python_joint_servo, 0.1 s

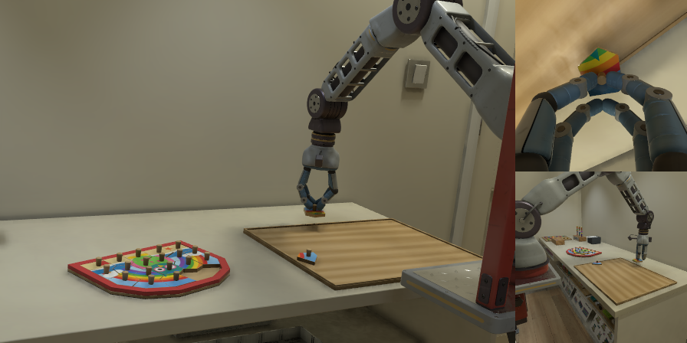R joints -1 50 84 0 46 -52, 922 11 67, 0 0 -100, 60 80 0, 7, tips 18 -10 146, 18 13 146, -18 7 146, -18 -4 146. Torso joints 429. Camera -451 1001 478, 84 -50 -20, -49 -87 9
arm.servo_j([-0.017, 0.871, 1.469, 0.001, 0.798, -0.905])
arm.gripper.move(0.007)
arm.move_thumb(0.018, -0.010, 0.146)
arm.move_index(0.018, 0.013, 0.146)
arm.move_middle(-0.018, 0.007, 0.146)
arm.move_ring(-0.018, -0.004, 0.146)
torso.move(0.429)

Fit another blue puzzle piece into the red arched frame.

arm.servo_j([-0.113, 0.819, 1.587, 0.002, 0.741, -0.514])
arm.gripper.move(0.000)
arm.move_thumb(0.018, -0.002, 0.142)
arm.move_index(0.018, -0.001, 0.140)
arm.move_middle(-0.018, -0.007, 0.139)
arm.move_ring(-0.018, 0.011, 0.139)
